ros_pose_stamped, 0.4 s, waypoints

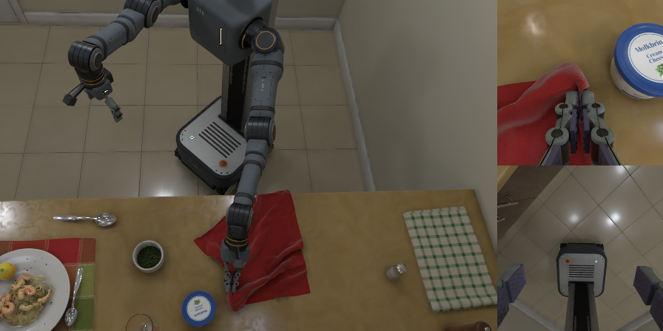R 607 27 231, 0 0 -100, 0 -100 0, 106. L 705 640 48, 55 40 -73, 68 -73 10, 2. Camera 918 759 1295, -39 -24 -89, -66 75 8
right_pose: {position: {x: 0.6069, y: 0.0272, z: 0.2313}, orientation: {x: 1.000, y: 0.000, z: -0.001, w: 0.001}}
right_gripper: {position: 0.1060}
left_pose: {position: {x: 0.7049, y: 0.6401, z: 0.0475}, orientation: {x: -0.860, y: -0.356, z: -0.356, w: 0.088}}
left_gripper: {position: 0.0020}

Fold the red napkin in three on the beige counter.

right_pose: {position: {x: 0.6067, y: 0.0272, z: 0.2313}, orientation: {x: 1.000, y: 0.000, z: -0.002, w: 0.001}}
left_pose: {position: {x: 0.7082, y: 0.6358, z: 0.0487}, orientation: {x: -0.893, y: -0.263, z: -0.345, w: 0.119}}
left_gripper: {position: 0.0048}
